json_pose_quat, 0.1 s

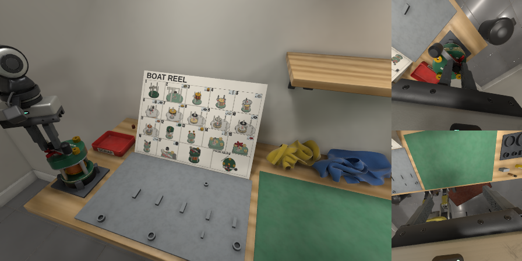R 370 -330 363, 0 0 -100, 0 -100 0, 110. L 411 472 165, 0 0 -100, -47 88 0, 19. Base. Head 13 36. Camera 125 20 481, 79 18 -58, 23 -97 0
{"right": {"position": [0.370, -0.330, 0.363], "rotation": [0.000, -1.000, 0.000, 0.000], "gripper": 0.110}, "left": {"position": [0.411, 0.472, 0.165], "rotation": [0.001, -0.241, 0.971, 0.000], "gripper": 0.019}, "base": [0.000, 0.000, 0.000], "head": [0.229, 0.621]}

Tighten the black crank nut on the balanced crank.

{"left": {"position": [0.410, 0.472, 0.166], "rotation": [0.001, -0.220, 0.976, 0.000], "gripper": 0.000}}
